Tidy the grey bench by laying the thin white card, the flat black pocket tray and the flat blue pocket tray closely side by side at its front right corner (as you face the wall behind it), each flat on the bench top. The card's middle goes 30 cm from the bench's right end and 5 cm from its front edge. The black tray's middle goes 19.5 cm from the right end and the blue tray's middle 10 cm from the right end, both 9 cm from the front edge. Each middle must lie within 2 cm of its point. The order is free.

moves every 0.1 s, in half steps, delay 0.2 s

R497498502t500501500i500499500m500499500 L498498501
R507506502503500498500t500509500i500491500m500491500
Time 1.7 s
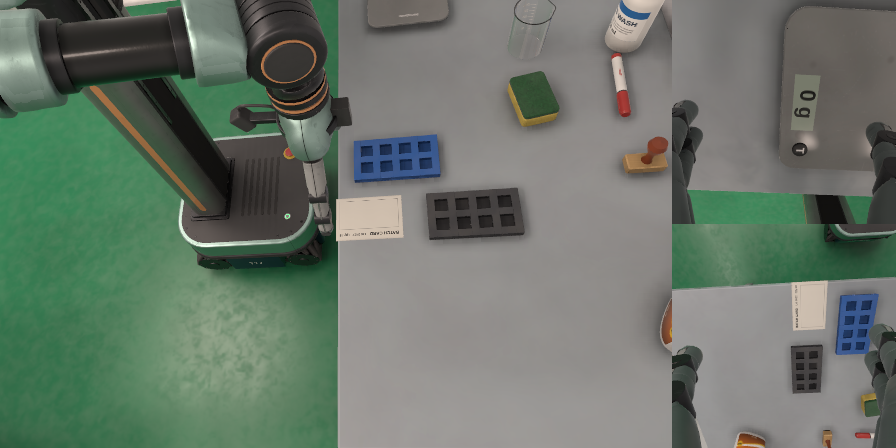C565 R475636333499600500501500600126t500425646i512574647m488574647e399559319 L506690511500600500499500400126t500575645i512426647m488426647e430656512

R521518501508498491500t500508502i500497501m500497501
R534530501514496486500t500516504i500488503m500488503
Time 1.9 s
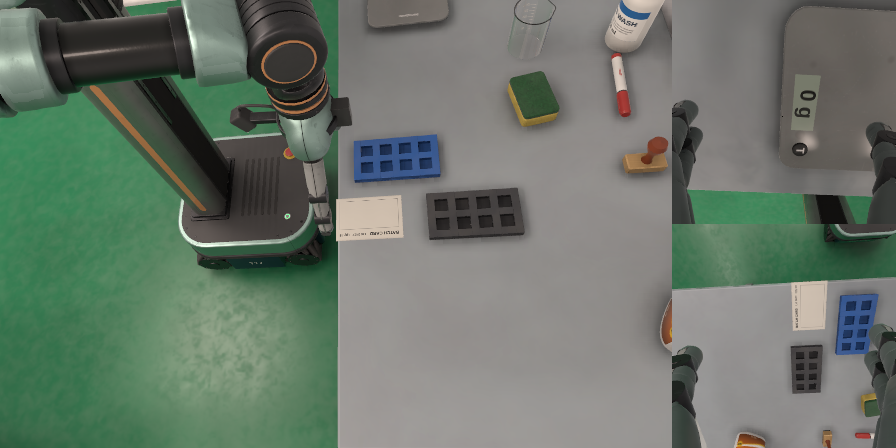C565 R476637333500600501501499600126t500428646i512571647m488571647e399558319 L506690511500600500499500400126t500575645i512426647m488426647e430655512

R544538504519496482500t500502499i500497499m500497499
R548544505519496479500i500498499m500498499
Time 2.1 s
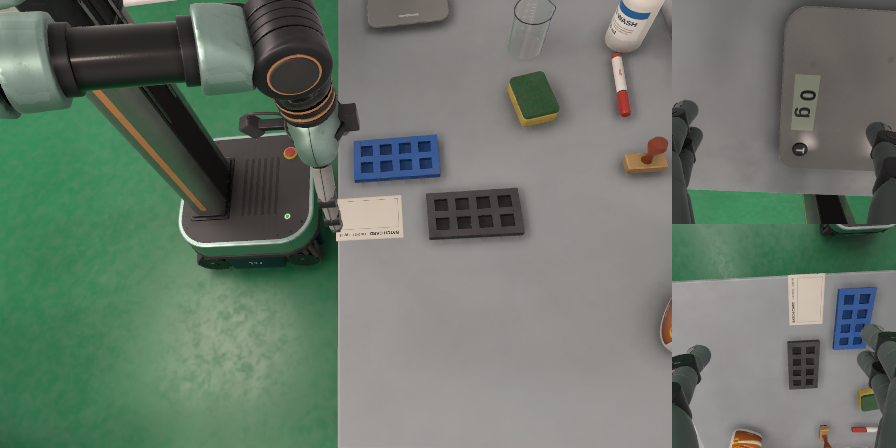C565 R480640333504600506499494600116t500434647i512568648m488568648e401559319 L506690511500600500499500400126t500575645i512426647m488426647e430655512

R546548507520496477500t500496497i500501498m500501498
R543550509521496475500t500500499i500499499m500499499
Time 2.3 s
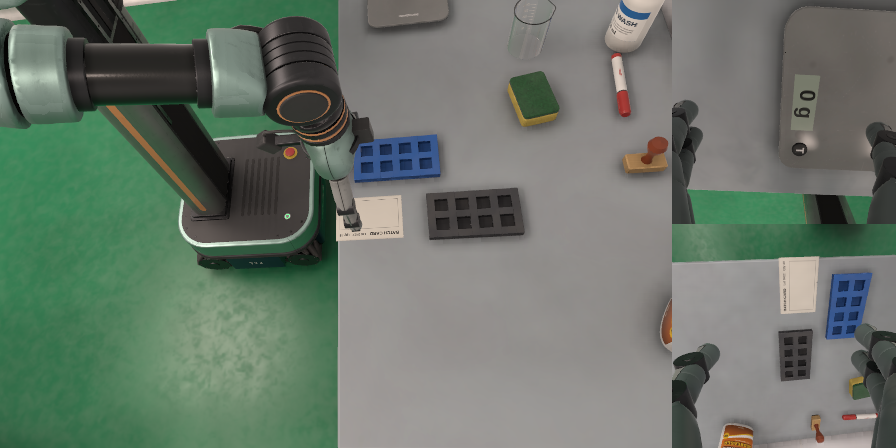C565 R486645334511598514497486599110t500436647i512563648m488563648e404559320 L506690511500600500499500400126t500575645i512426647m488426647e430655512

R542550510522496473500t500512503i500490502m500490502
R537550511518498471500t500502500i500499500m500499500
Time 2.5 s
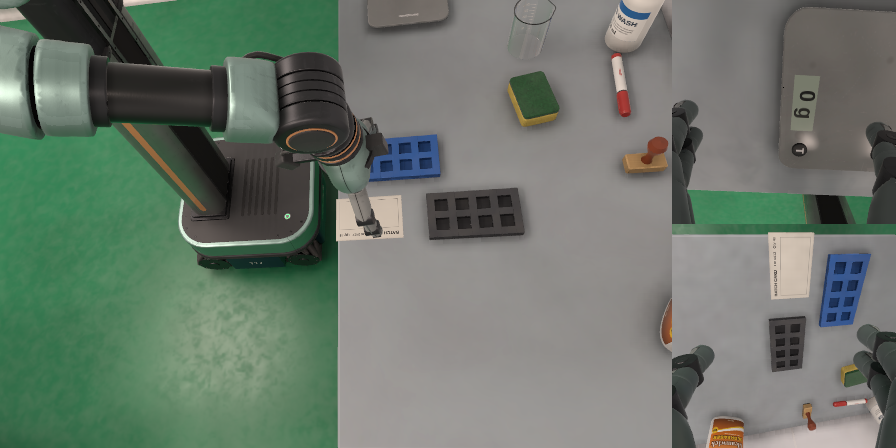C565 R491651335519596522494479598112t500435646i512564647m488564647e407561320 L506690511500600500499500400126t500575645i512426647m488426647e430655512

R530550512516500469500t500511501i500493501m500493501
R522548515513502469500t500496499i500503499m500503499
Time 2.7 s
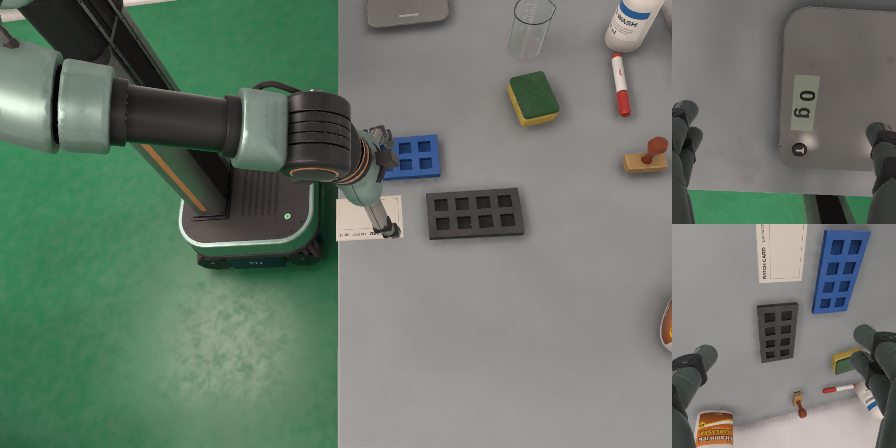C565 R496656336529591529491473596101t500441647i512559648m488559648e409563320 L506690511500600500499500400126t500575645i512426647m488426647e430655512

R515546519512504467500t500504500i500496500m500496500
R506544521509506467500t500493499i500504499m500504499
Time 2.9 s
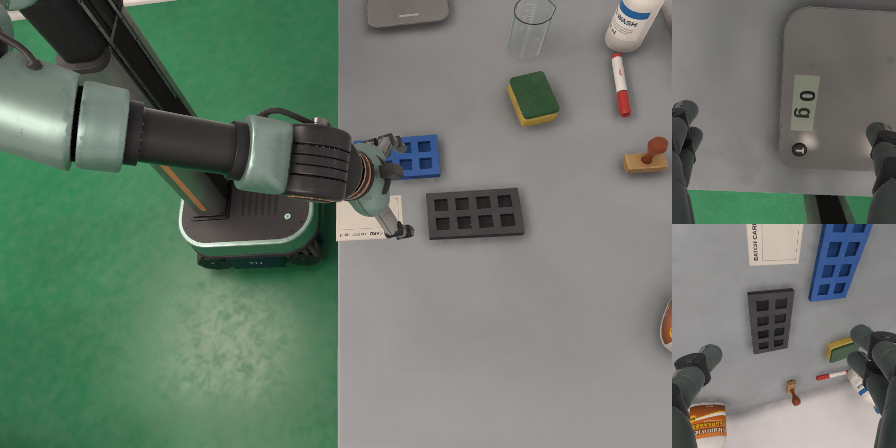C565 R499662337539586533488469594098t500443647i512558648m488558648e409567319 L506690511500600500499500400126t500575645i512426647m488426647e430656512

R497538522506506469500
R489534524503508469500
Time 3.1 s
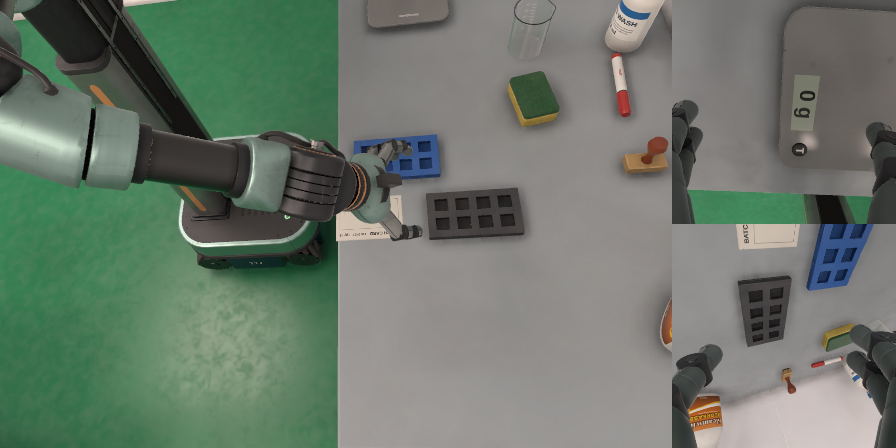C565 R500667339549579536486467593099t500442647i512558648m488558648e408572317 L506690511500600500499500400126t500575645i512426647m488426647e430656512

R482530529501510469500t500498499
R476526534496512470500
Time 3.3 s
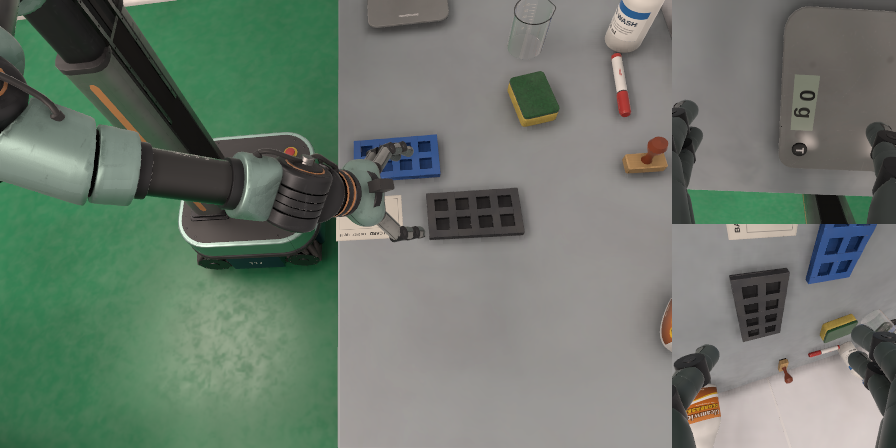C565 R500670341556575536485467593106t500438646i512561647m488561647e407574317 L506690511500600500499500400126t500575645i512426647m488426647e430656512

R472522535493514472500
R470516536491514476500e435580495
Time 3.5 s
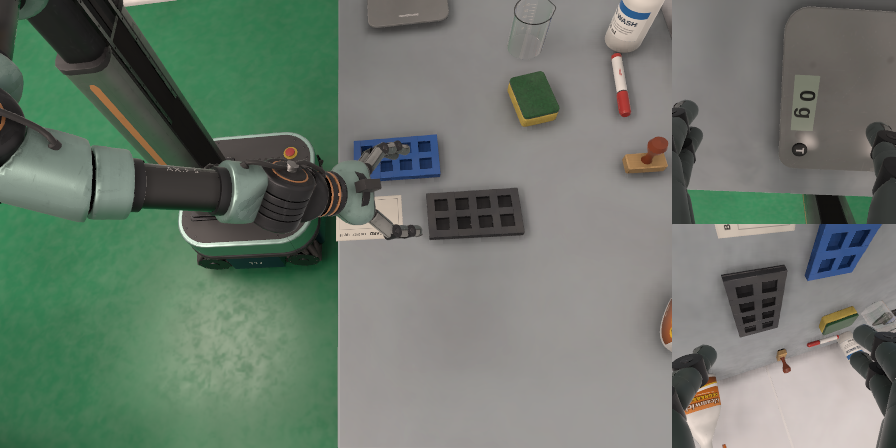C565 R498674345568566532486470594108t500437646i512562647m488562647e398585314 L506690511500600500499500400126t500575645i512426647m488426647e430655512

R472510538491514479500e428588503
R470508539489514483500e431588509
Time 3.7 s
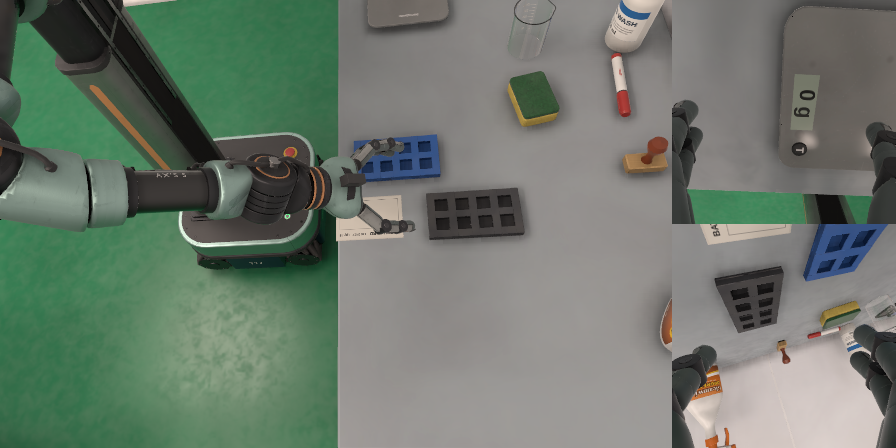C565 R496676348575561526488473596108t500437646i512562647m488562647e393591313 L506690511500600500499500400126t500575645i512426647m488426647e430655512

R470504536488514489500
R477498532491512495500
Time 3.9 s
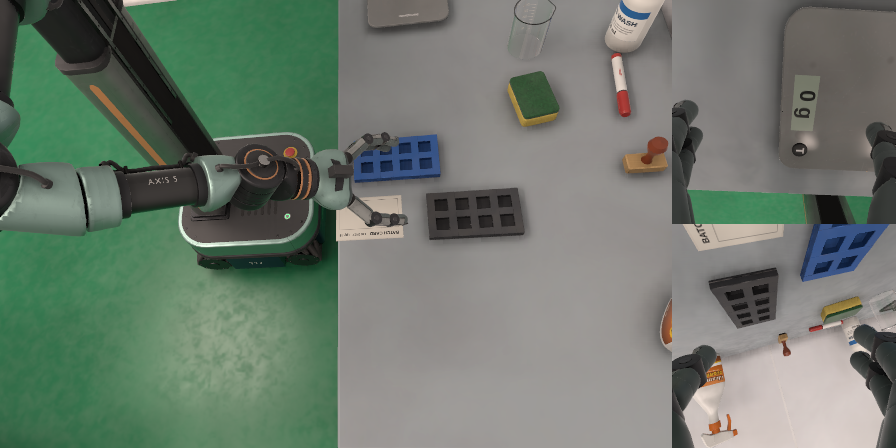C565 R493678352580557520492478597108t500437645i512562647m488562647e385602314 L506690511500600500499500400126t500575645i512426647m488426647e430655512

R479498532492512499500
R484496528491510502500
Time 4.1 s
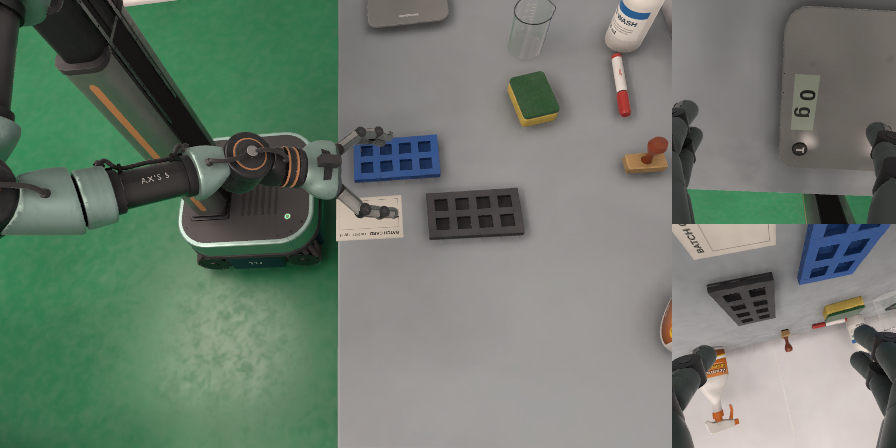C565 R491678355582555514496481598108t500437645i512562647m488562647e379609316 L506690511500600500499500400126t500575645i512426647m488426647e430655512

R488496530492510503500
R492498529494508505500
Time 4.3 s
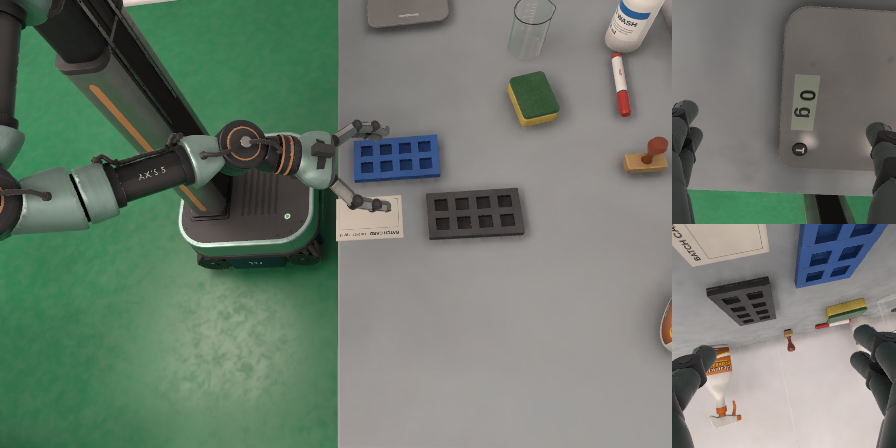C565 R490678357582556510500483599108t500437645i512562647m488562647e377612318 L506690511500600500499500400126t500575645i512426647m488426647e430655512

R497498531496506508500
R502502532496506511500
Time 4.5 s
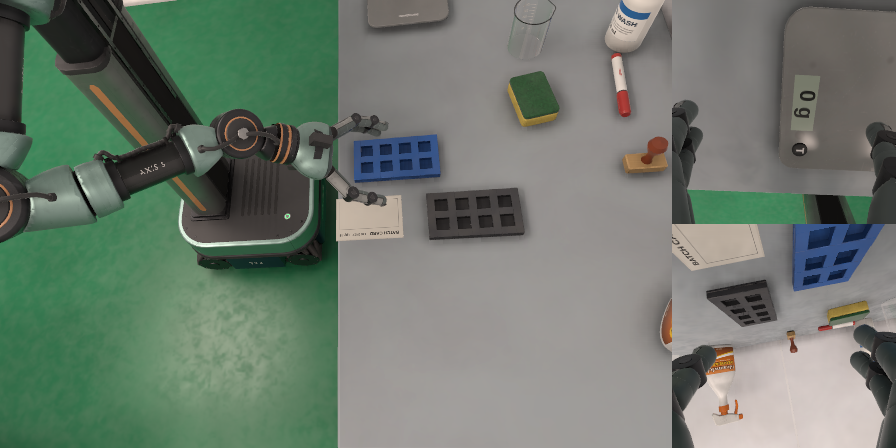C565 R489678360582557505504486599108t500437645i512562647m488562647e373620321 L506690511500600500499500400126t500575645i512426647m488426647e430655512

R507506535497504512500
R512508534496502514500
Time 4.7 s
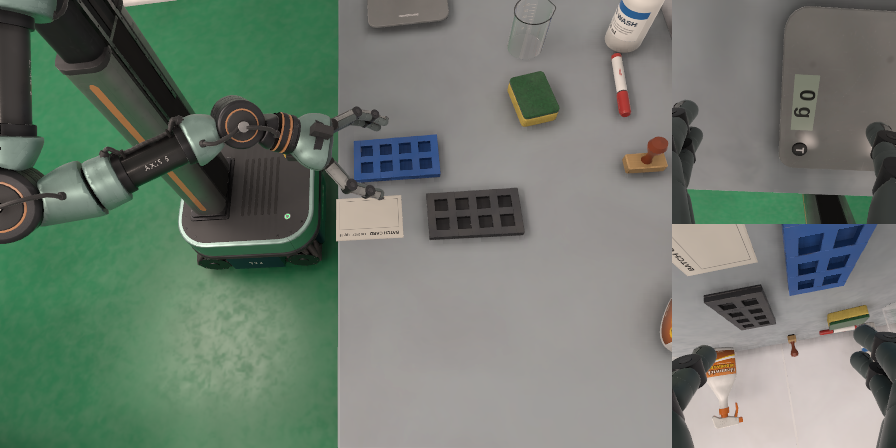C565 R489678363580560503506488599108t500437645i512562647m488562647e371629327 L506690511500600500499500400126t500575645i512426647m488426647e430655512

R516512533497502515500
R519518533498500517500
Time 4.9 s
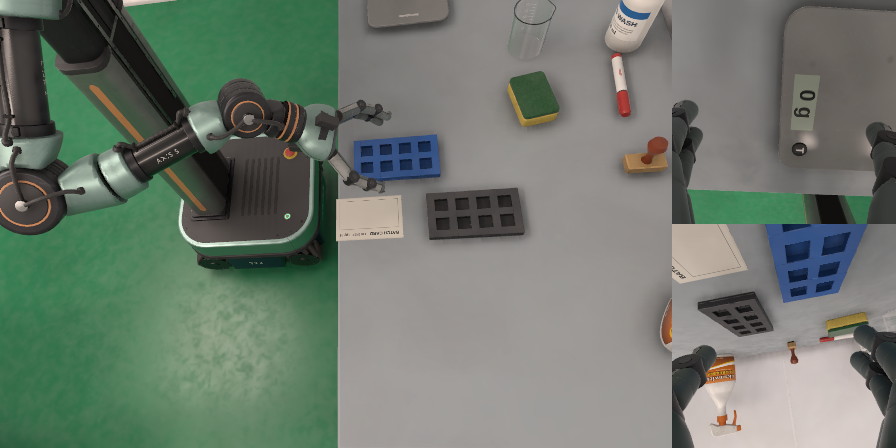C565 R490679367577564501508489599108t500437645i512562647m488562647e370640335 L506690511500600500499500400126t500575645i512426647m488426647e430655512

R521522532500500516500
R519524531500500516500
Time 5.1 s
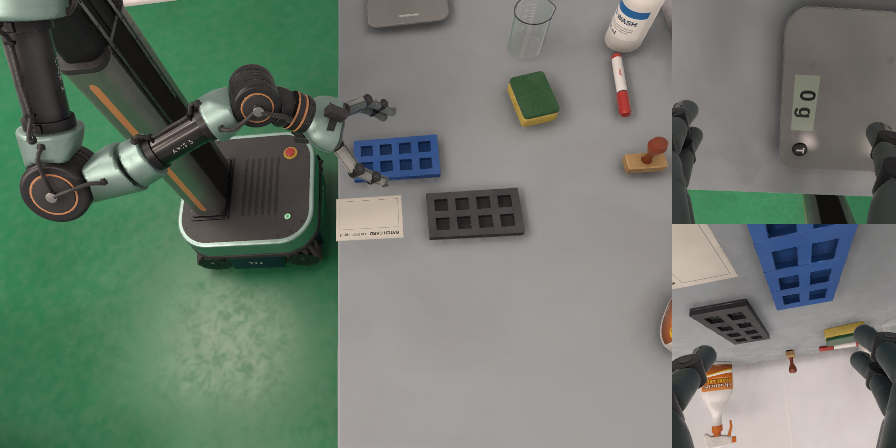C565 R492682371572570500509491599108t500437645i512562647m488562647e374654350 L506690511500600500499500400126t500575645i512426647m488426647e430655512

R517524528498500514500
R512518521500498510500
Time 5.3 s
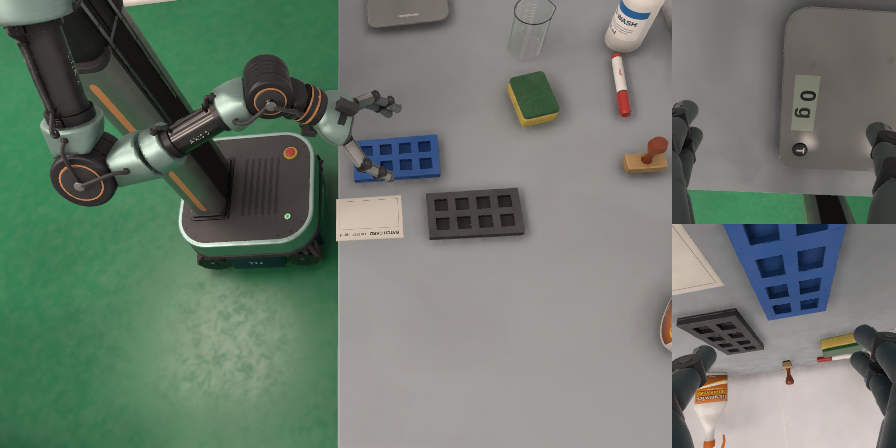C565 R495685374568574500510491599108t500437645i512562647m488562647e379660359 L506690511500600500499500400126t500575645i512426647m488426647e430655512

hold
hold
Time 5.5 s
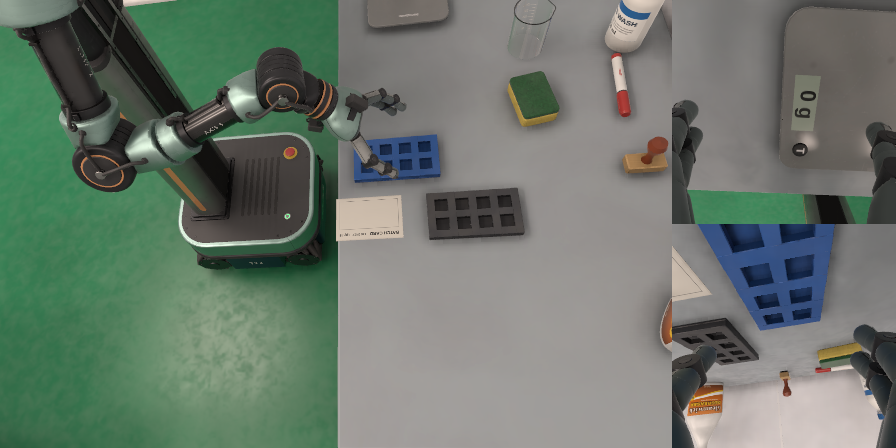C565 R496687377565576500510492599108t500437645i512562647m488562647e381662363 L506690511500600500499500400126t500575645i512426647m488426647e430655512

hold
hold
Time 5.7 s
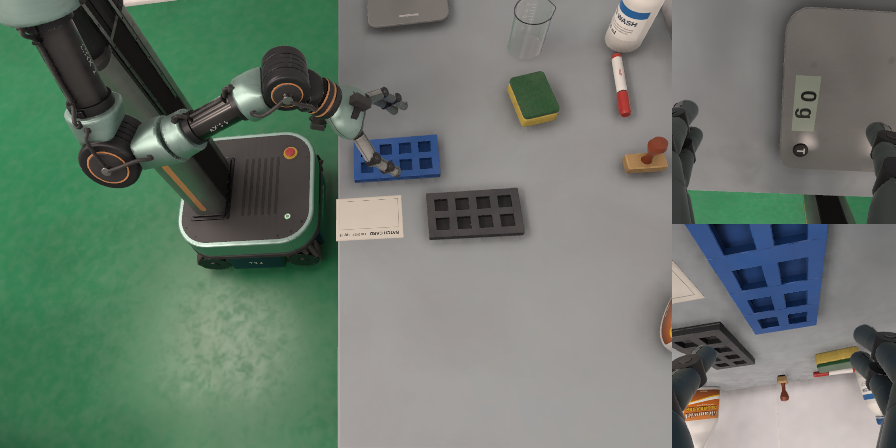C565 R496687377564577501509492599108t500437645i512562647m488562647e382662365 L506690511500600500499500400126t500575645i512426647m488426647e430655512

hold
R498496501
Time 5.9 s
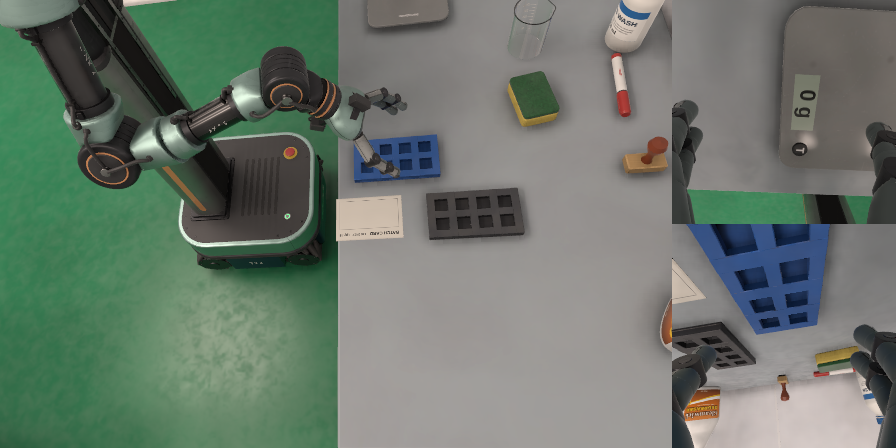C565 R496687377564577501509492599108t500437645i512562647m488562647e382662365 L506690511500600500499500400126t500575645i512426647m488426647e430655512

hold
R497496500
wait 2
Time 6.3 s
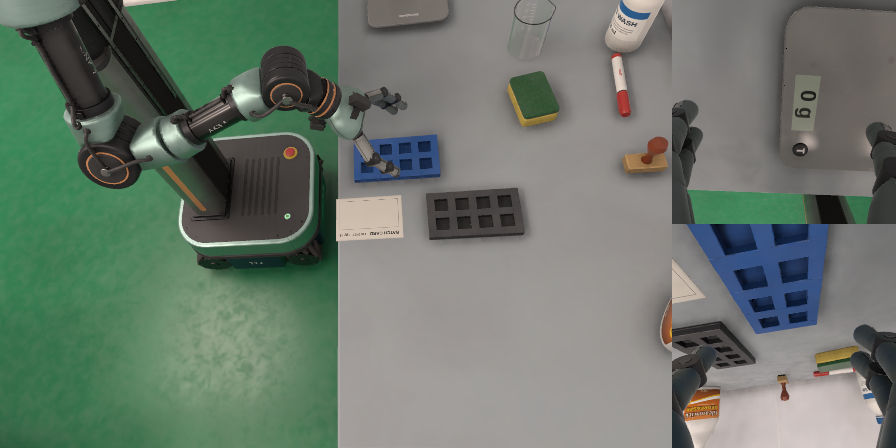C565 R496687377564577501509492599108t500437645i512562647m488562647e382662365 L506690511500600500499500400126t500575645i512426647m488426647e430655512

R497516502
R497532502
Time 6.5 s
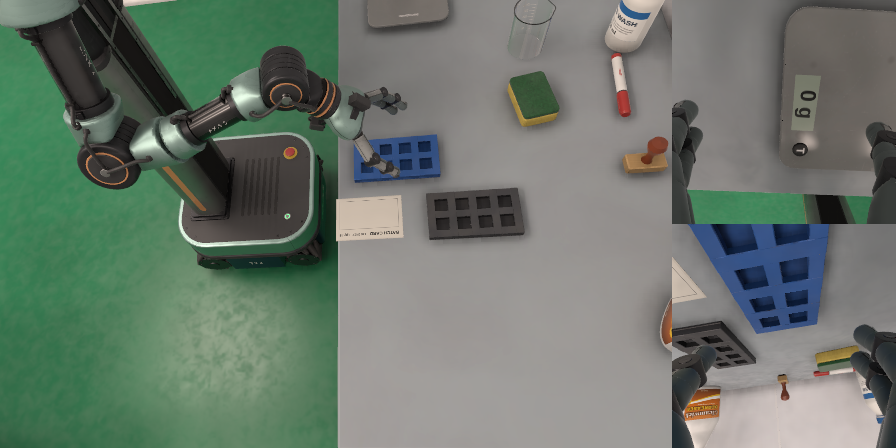C565 R496687377564577501509492599108t500437645i512562647m488562647e382662365 L506690511500600500499500400126t500575645i512426647m488426647e430655512

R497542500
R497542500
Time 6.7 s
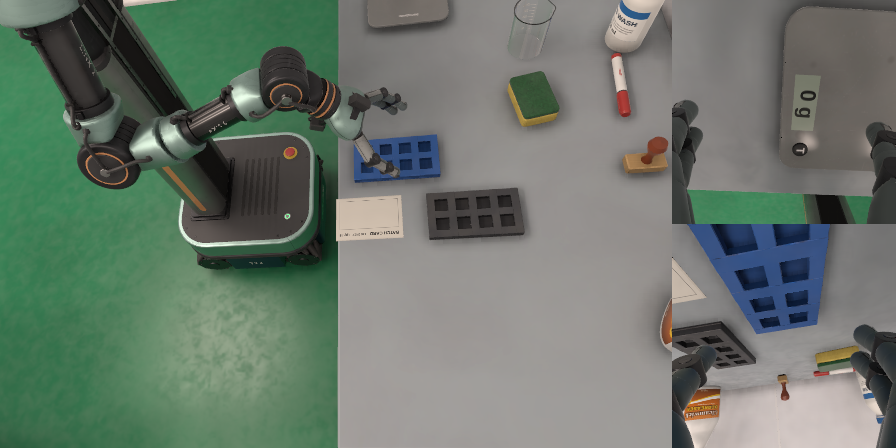C565 R496688377564577501509492599108t500437645i512562647m488562647e382662366 L506690511500600500499500400126t500575645i512426647m488426647e430655512

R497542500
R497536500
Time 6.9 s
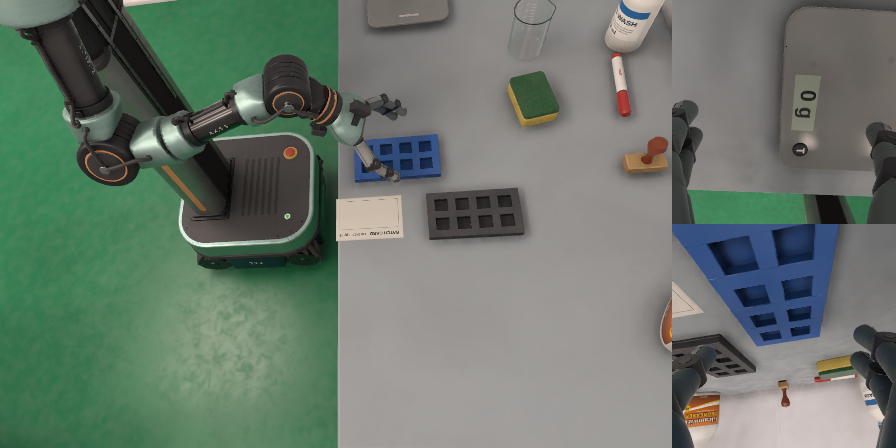C565 R496694377564577501509492599108t500437645i512562647m488562647e380663368 L506690511500600500499500400126t500575645i512426647m488426647e430655512

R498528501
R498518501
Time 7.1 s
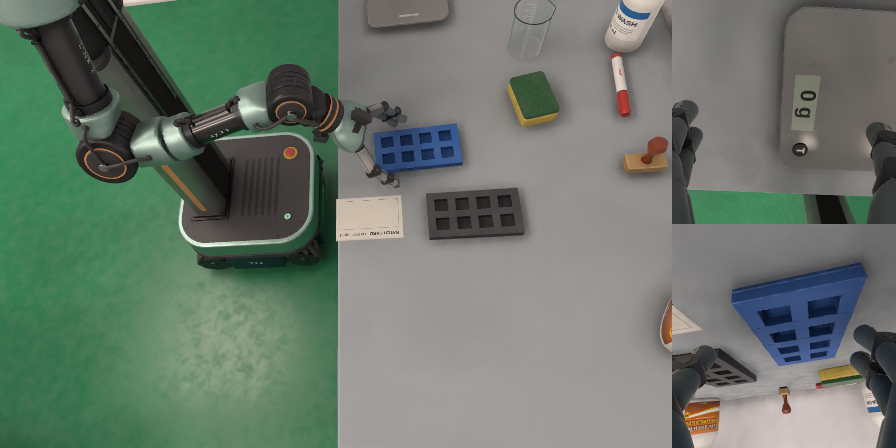C565 R496699377564577501509492599108t500437645i512562647m488562647e379664370 L506690511500600500499500400126t500575645i512426647m488426647e430655512

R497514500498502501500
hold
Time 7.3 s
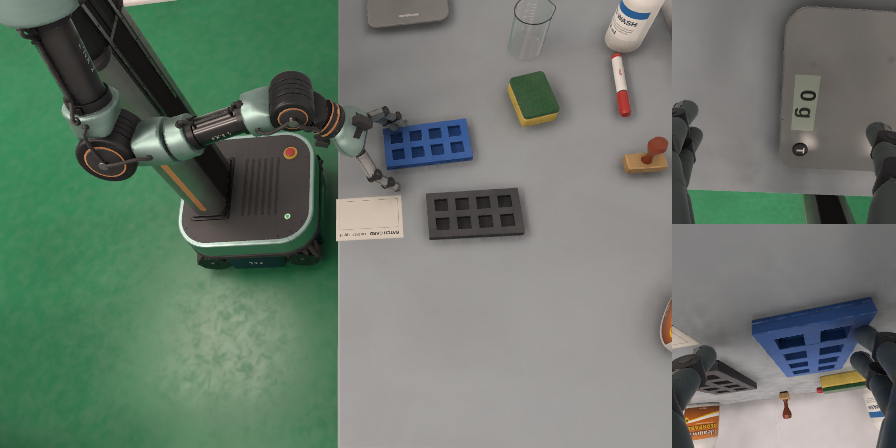C565 R496700377565576501509491599108t500437645i512562647m488562647e379664370 L506690511500600500499500400126t500575645i512426647m488426647e430655512

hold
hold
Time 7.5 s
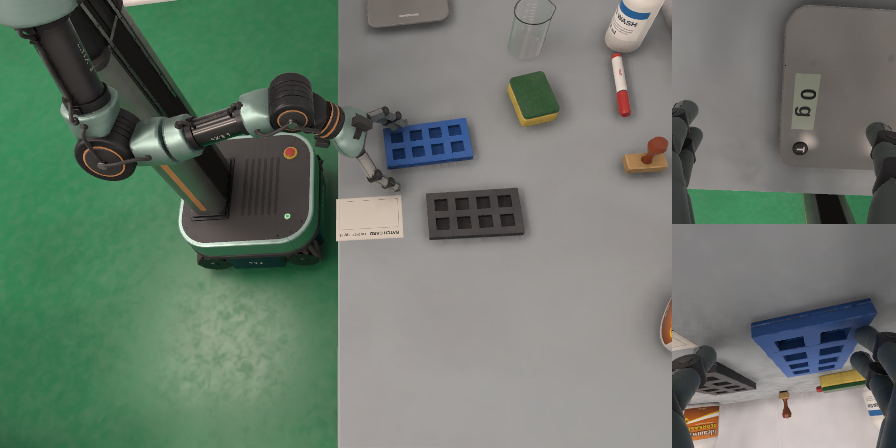C565 R496701377565576501510490599109t500437645i512563646m488562647e379664370 L505690511500600500499500400126t500575645i512426647m488426647e430655512

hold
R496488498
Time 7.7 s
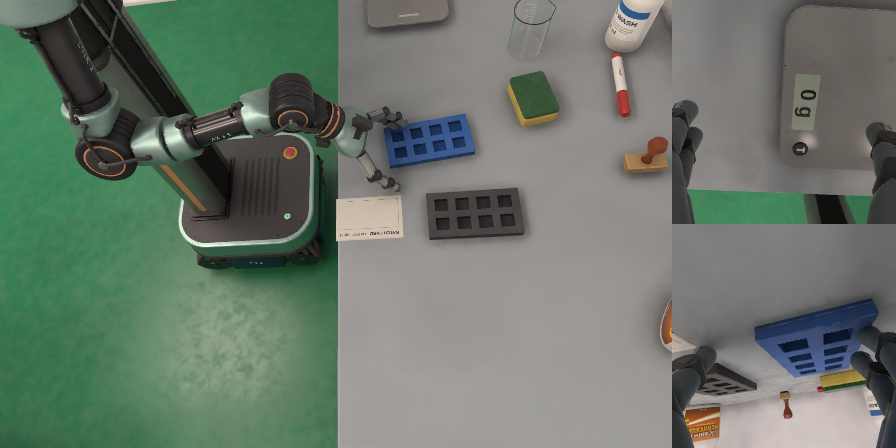C565 R496701377565576501510490599109t500437645i512565646m488562647e379664370 L506690511500600500499500400126t500575645i512426647m488426647e430655512

R501470502494498502500i500497502
R527466514496494501500i500497501
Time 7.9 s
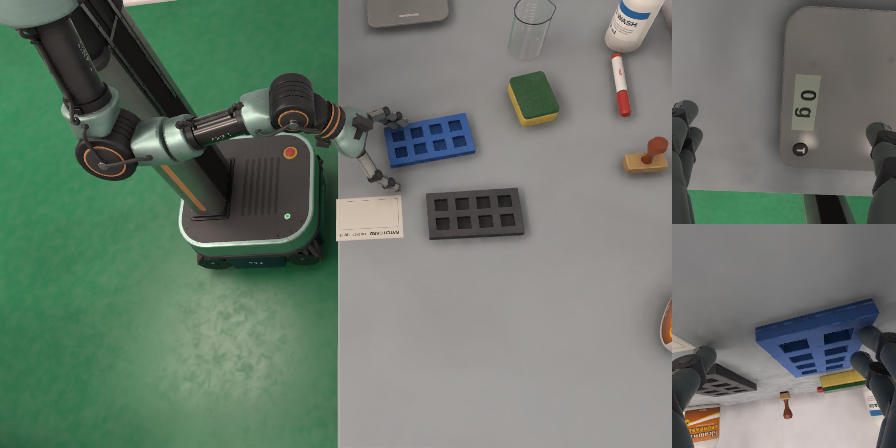C565 R496701377565576502510490599109t500437645i512565646m488562647e379664370 L506690511500600500499500400126t500575645i512426647m488426647e430655512

R550474527497490500500i500499500
R563488534497486500500
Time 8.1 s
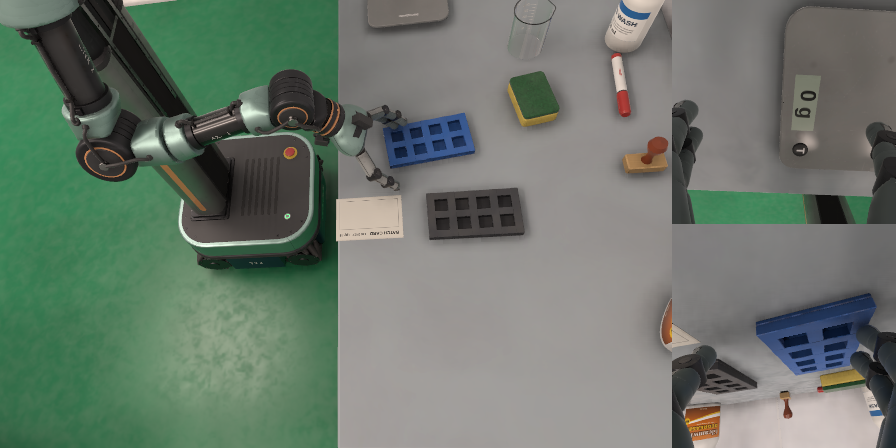C565 R497697378564577501509491599108t500437645i512563647m488562647e382664371 L506690511500600500499500400126t500575645i512426647m488426647e430655512

R560498534500486500500
R544516524500490500500i500501500
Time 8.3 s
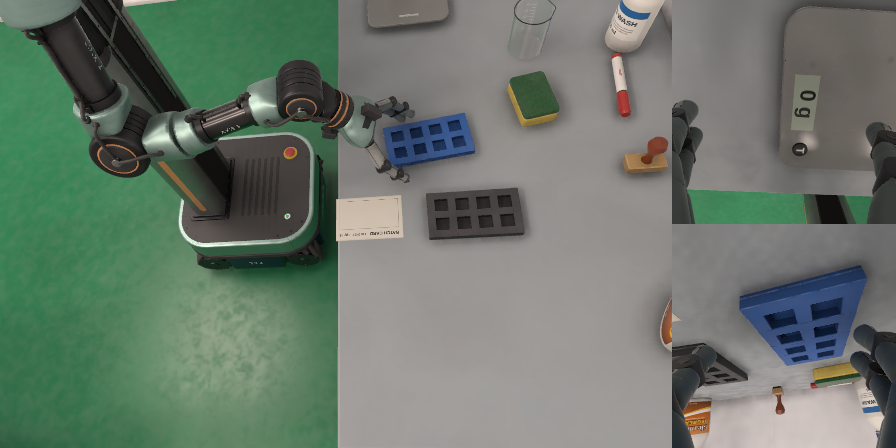C565 R503696381564577503505492600108t500437645i512562647m488562647e389666375 L506690511500600500499500400126t500575645i512426647m488426647e430655512

R523530513500494500500
R505530503
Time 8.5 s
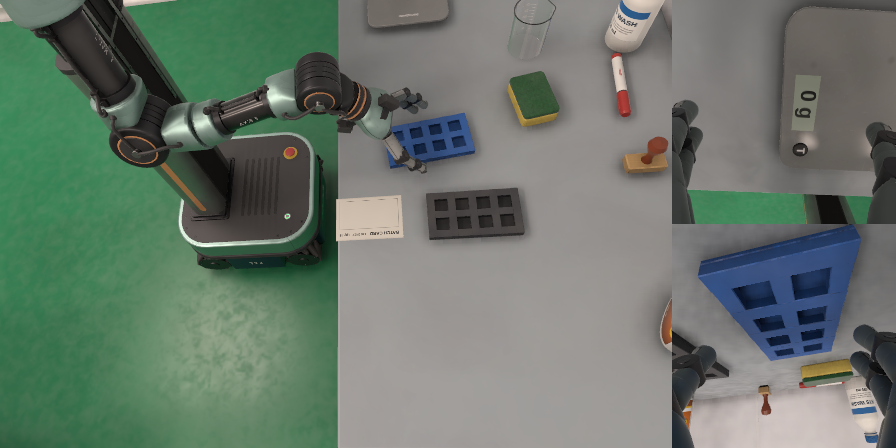C565 R510696385564577507500492600108t500437645i512562647m488562647e395666379 L506691511500600500499500400126t500575645i512426647m488426647e430655512

R498522501
hold
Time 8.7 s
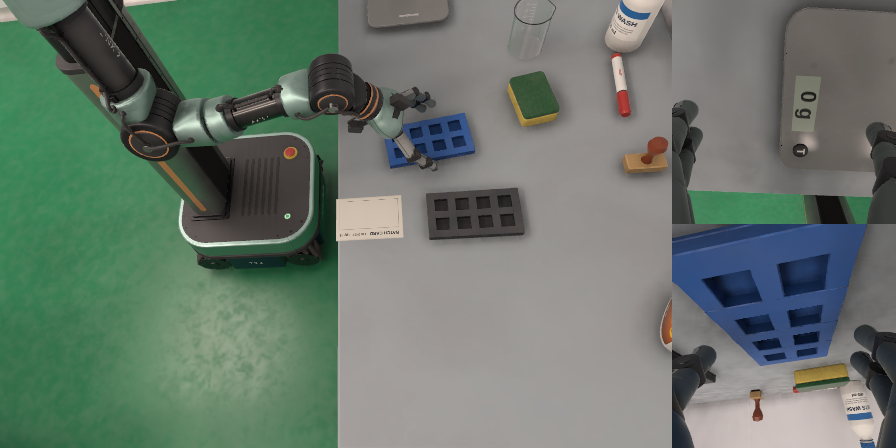C565 R512700386563577508498492600109t500437645i512563647m488562647e395666380 L506691511500600500499500400126t500575645i512426647m488426647e430655512

R497504500
hold
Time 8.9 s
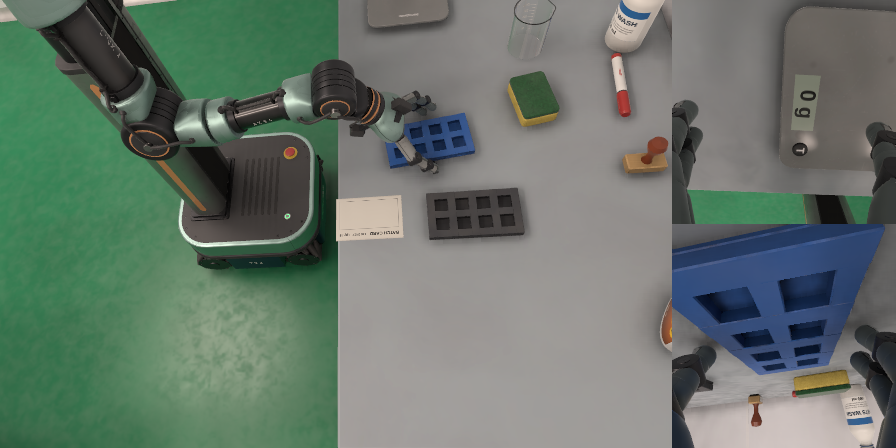C565 R512702385564577507498492600109t500436645i512563647m488562647e395666380 L506690511500600500499500400126t500575645i512426647m488426647e430655512

hold
Rt500505500i500496500m500497500
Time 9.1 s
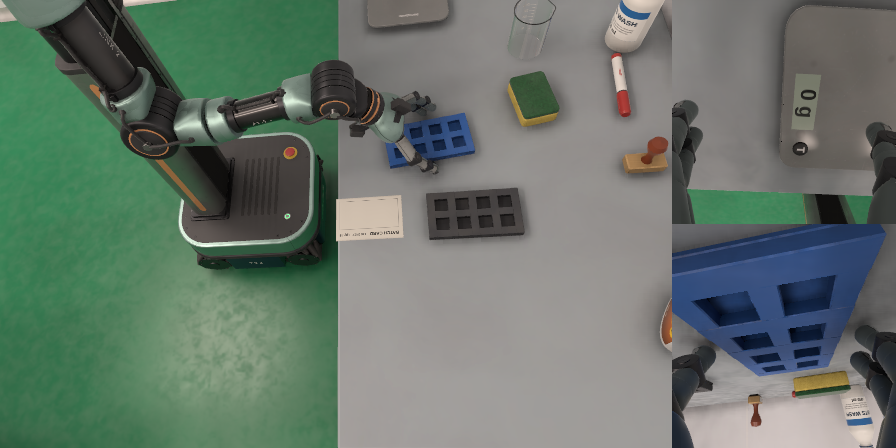C565 R512702386564577507498493600109t500436645i512563647m488562647e395666380 L506690511500600500499500400126t500575645i512426647m488426647e430655512

Rt500513500i500488500m500489500
Rm500489500
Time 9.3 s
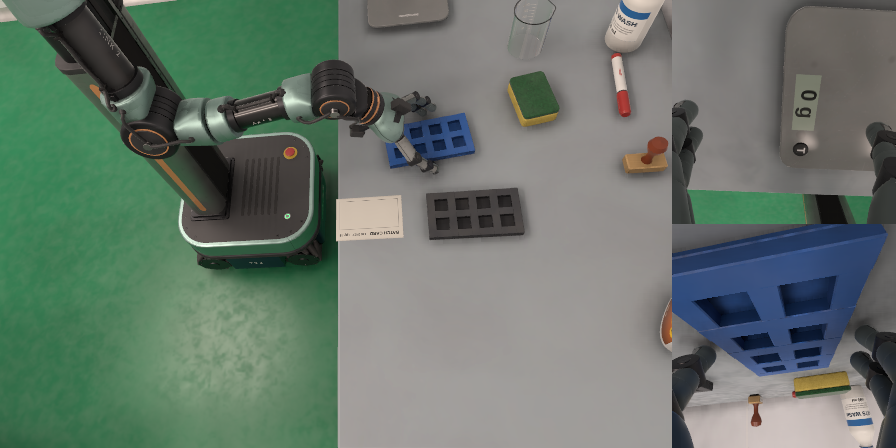C565 R512702385564577507498493600108t500437645i512562647m488561647e395666380 L506690511500600500499500400126t500575645i512426647m488426647e430655512

Ri500489500m500489500
Rt500507501i500488500m500489500
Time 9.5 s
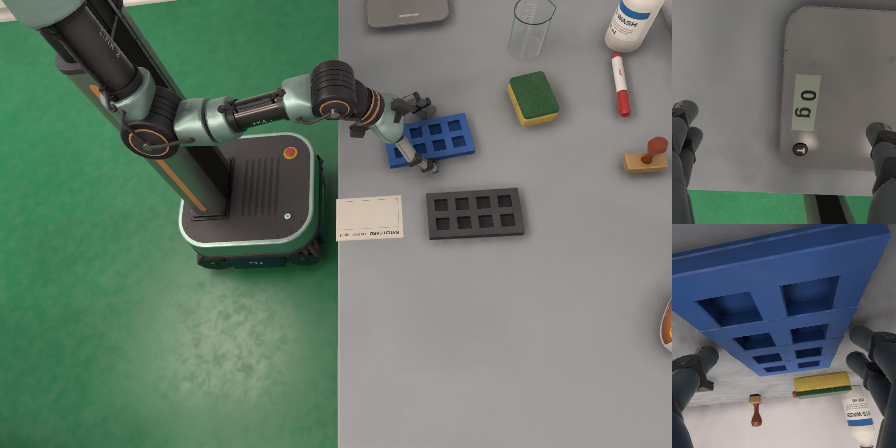C565 R512702385564577507498493600093t500444645i512554647m488554647e395666380 L506690511500600500499500400126t500575645i512426647m488426647e430655512

Rt500506501i500488500m500489500
Rt500507500i500499500m500490500
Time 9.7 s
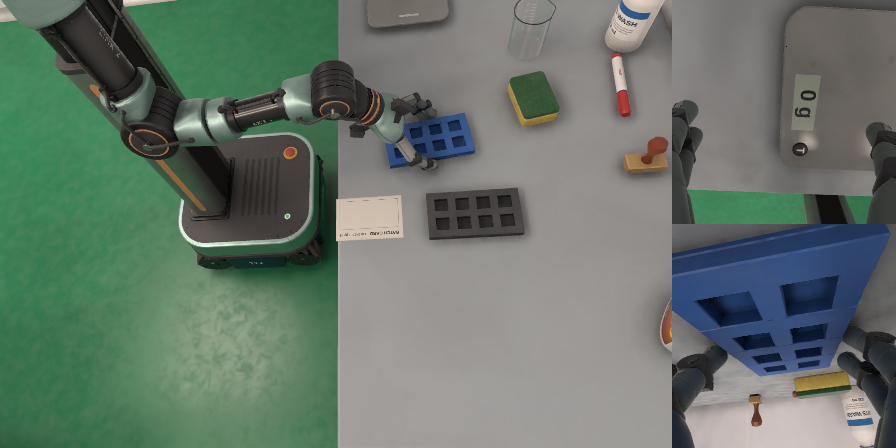C565 R512702385564577507498493600087t500446645i512552647m488550647e395666380 L506690511500600500499500400126t500575645i512426647m488426647e430655512

Rt500502500i500503500m500495500
Rt500499500i500499500m500500499
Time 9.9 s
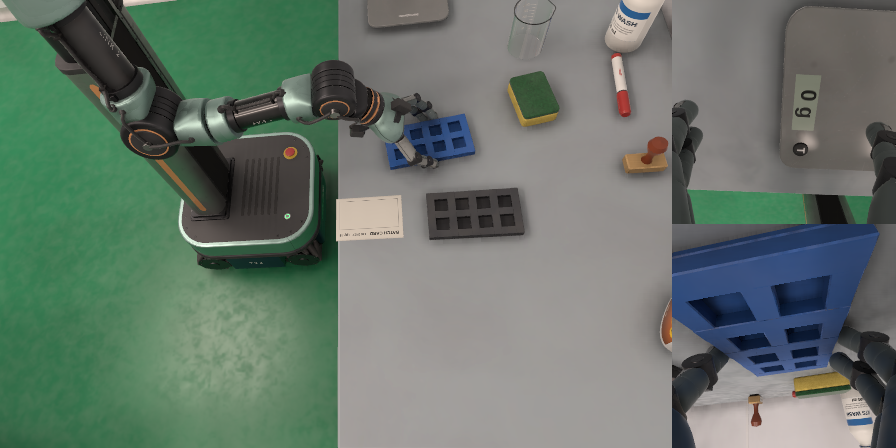C565 R512702385564577507498492600079t500448646i512547647m488542647e395666380 L506690511500600500499500400126t500575645i512426647m488426647e430655512

Rt500511500i500486500m500492499
Rt500525498i500475498m500481497
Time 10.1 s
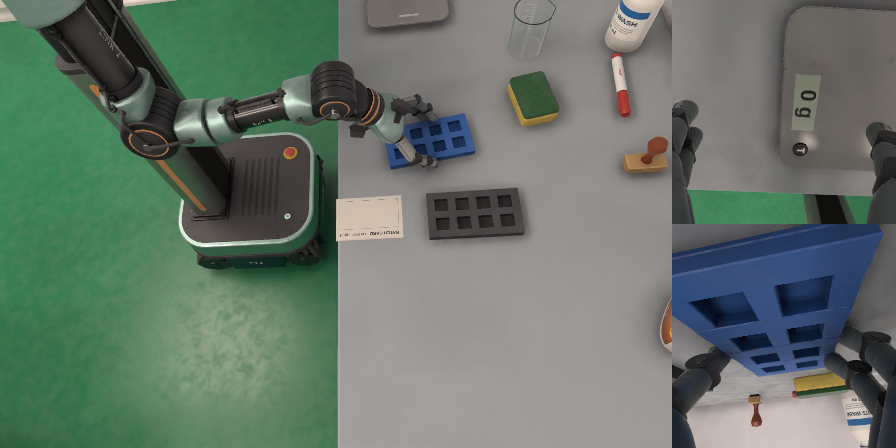C565 R512702385564577507498492600078t500449645i512549646m488540647e395666380 L506690511500600500499500400126t500575645i512426647m488426647e430655512

Rt500536494i500468496m500474495
Ri500468495
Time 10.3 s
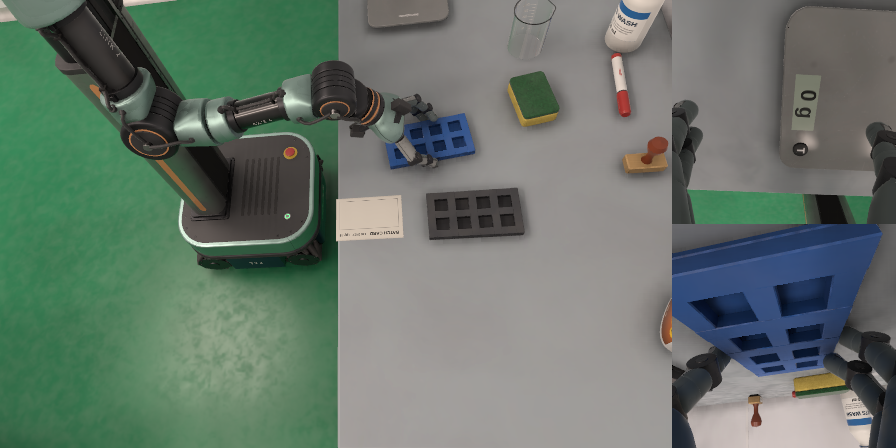C565 R512702386564577507498492600072t500451646i512548646m488534646e395666380 L506690511500600500499500400126t500575645i512426647m488426647e430655512

Rt500537492i500461493m500484496
Rt500534493m500492498
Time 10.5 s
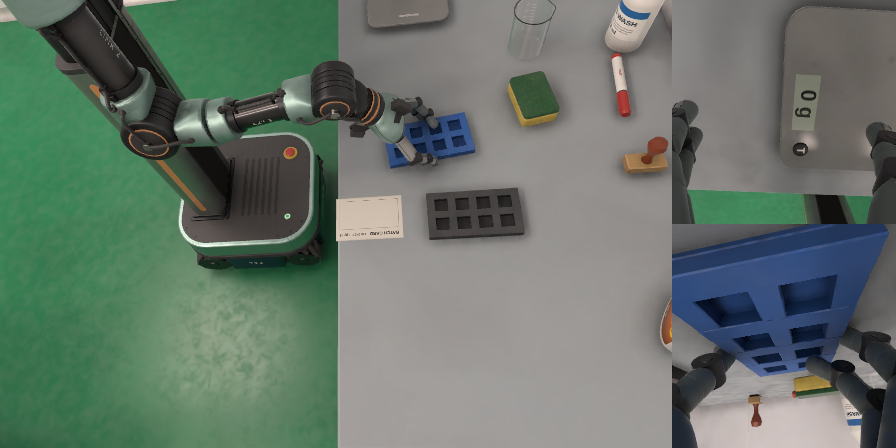C565 R512702385564577507498492600062t500455645i512550646m488518643e395666380 L506690511500600500499500400126t500575645i512426647m488426647e430655512

R497496502t500527495i500464495m500499500
R495474497t500521497i500468497m500506503
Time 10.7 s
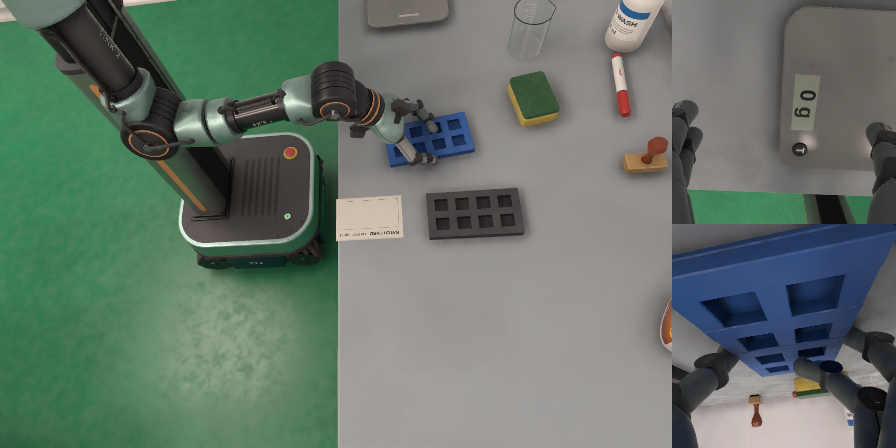C565 R512702385564577507498492600059t500456645i512551646m488513641e395666380 L506690511500600500499500400126t500575645i512426647m488426647e430655512

R495448484t500517498i500471497m500509503
R489446450500502500500t500514499i500473498m500509503
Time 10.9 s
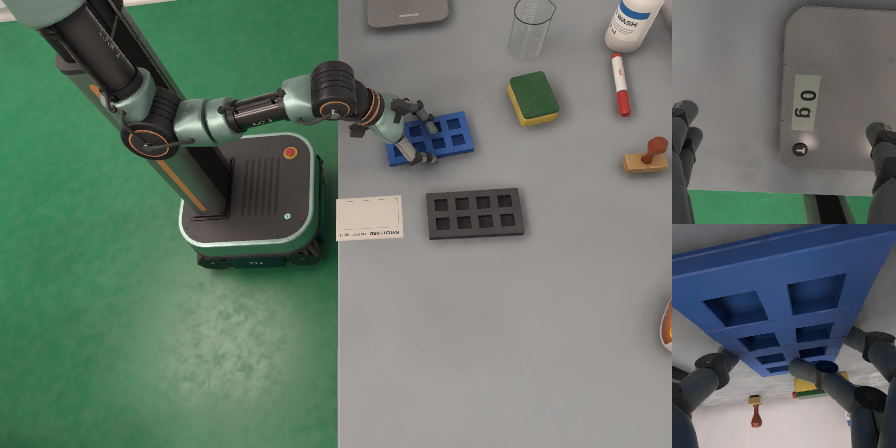C565 R512700385563577507498492600059t500456645i512552646m488513642e395666379 L506691511500600500499500400126t500575645i512426647m488426647e430655512

R480462421t500513499i500474498
R477474401500502500500t500514499i500472498
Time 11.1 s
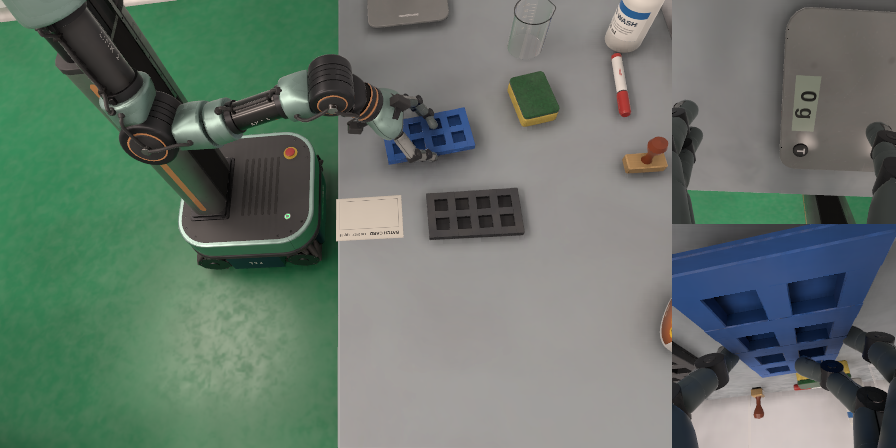C565 R511695381564577507499492600062t500456645i512552646m488518644e395665373 L506691511500600500499500400126t500575645i512426647m488426647e430655512

R478482395500504500500t500518497i500467496m500499499 L497498500
R479486394t500521497i500465496m500496499
